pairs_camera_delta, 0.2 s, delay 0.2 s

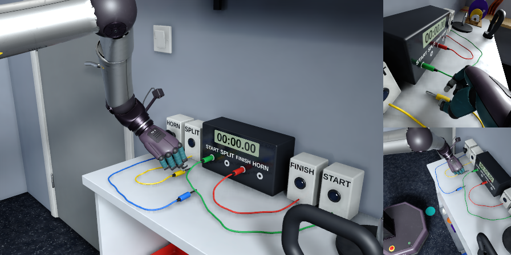R -37 105 1060, 30 76 57, 70 23 -68, 8, tips 15 30 123, 16 63 124, 6 43 73, -10 40 65, -22 39 58. Camera 469, 0 -95 -32

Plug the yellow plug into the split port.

position x=-1 y=+16 z=+4 rotation rx=+0.0 ry=+0.0 rz=+0.0 grip=+7 thumb thumb_x=+0 thumb_y=-4 thumb_z=+1 index index_x=+0 index_y=+5 index_z=+1 middle middle_x=+0 middle_y=+1 middle_z=+2 ring ring_x=+0 ring_y=+0 ring_z=+1 little little_x=+0 little_y=+0 little_z=+1
